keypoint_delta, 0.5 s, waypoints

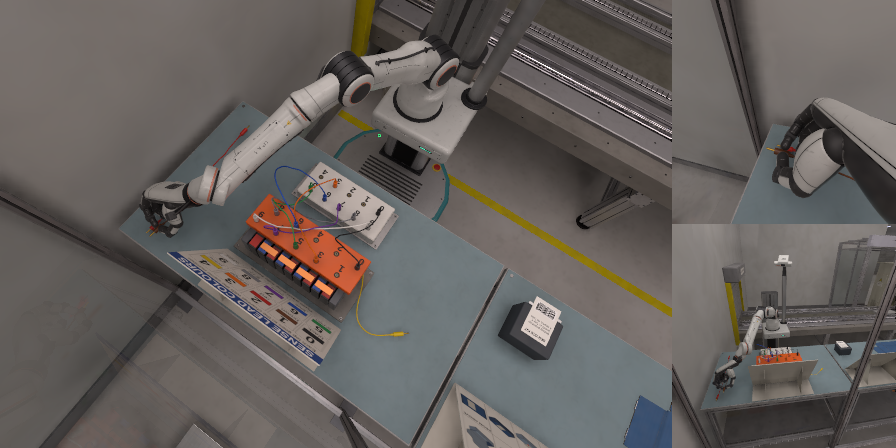R -457 1039 363, -35 83 -43, -79 -1 61, 0, tips 24 51 155, 26 78 157, 9 62 94, -14 59 84, -31 58 76. Base. Camera 1113, 5 94 35, 100 -5 0

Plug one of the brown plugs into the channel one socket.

R527440497497503506496500504t500503499i500498499m500500500r500500500l500500500
